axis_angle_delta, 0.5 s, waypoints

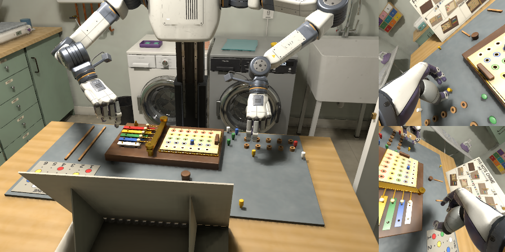R 558 -181 1023, 0 1 -100, 54 84 0, 30, tips 15 16 124, 15 77 125, 6 44 74, -10 40 66, -22 39 59. L 471 270 944, 0 0 -100, -100 3 0, 25, tips 15 -27 125, 24 -67 126, 6 -67 125, -10 -40 66, -21 -39 60. Base. Camera 1417 181 1490, -87 -11 -48, -12 99 -2

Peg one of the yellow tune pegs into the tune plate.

right position: 0.0 0.0 -0.1; rotation: -0.33 0.90 0.28 0.1; gripper: 3.0; thumb: 0.0 0.0 0.0; index: 0.0 0.0 0.0; middle: 0.0 0.0 -0.1; ring: 0.0 0.0 0.0; little: 0.0 0.0 0.0
left position: 0.0 1.3 -5.1; gripper: 2.5; thumb: 0.0 0.0 0.0; index: 0.0 0.0 -0.1; middle: 0.0 0.0 0.0; ring: 0.0 0.0 0.0; little: 0.0 0.0 -0.1
base: 0.0 0.0 0.0
